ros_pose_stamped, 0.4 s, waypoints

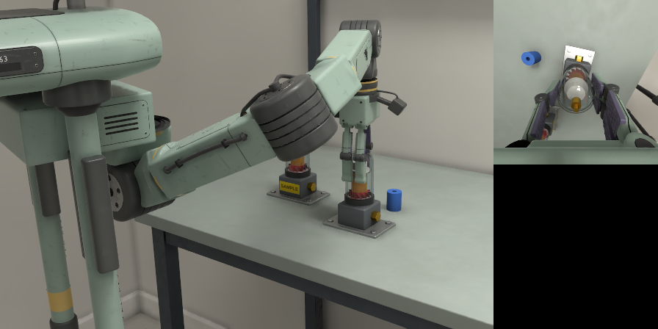R 636 -113 119, 0 -1 -100, -88 -47 0, 53. Base. Camera -176 -1008 511, 50 81 -30, 84 -54 -4
pose: {position: {x: 0.6364, y: -0.1128, z: 0.1186}, orientation: {x: 0.857, y: -0.515, z: 0.004, w: 0.002}}
gripper: {position: 0.0529}
base: {forward: 0.0000, left: 0.0000, turn_left: 0.000}

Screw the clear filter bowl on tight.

pose: {position: {x: 0.6359, y: -0.1118, z: 0.1187}, orientation: {x: 0.626, y: -0.780, z: 0.003, w: 0.003}}
gripper: {position: 0.0651}
base: {forward: -0.0007, left: 0.0000, turn_left: 0.000}
